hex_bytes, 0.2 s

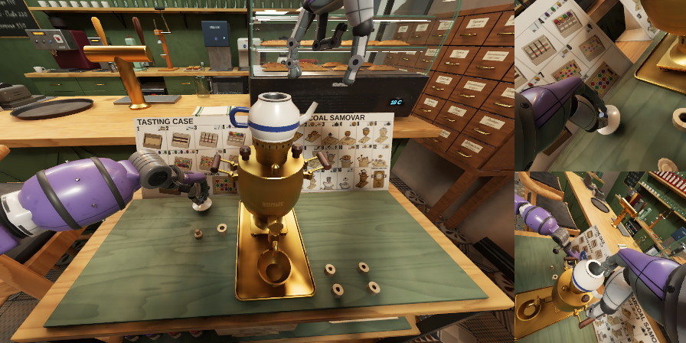R 98 37 306, 0 100 0, -75 0 66, 73, tips 15 3 124, 24 91 125, 6 91 125, -10 40 66. L -192 423 404, 0 100 0, -34 0 -94, 9, tips 15 -36 124, 24 -60 125, 6 -58 126, -10 -40 63. Base. Head -8 37. Camera 480, 0 60 80, 100 0 0

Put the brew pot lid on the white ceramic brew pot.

7875CC8FC7EC7F98E63C0800800800800800800800800800800800800803804679800800800FFF8008008008008008008008008008007FF7E1800800800800800
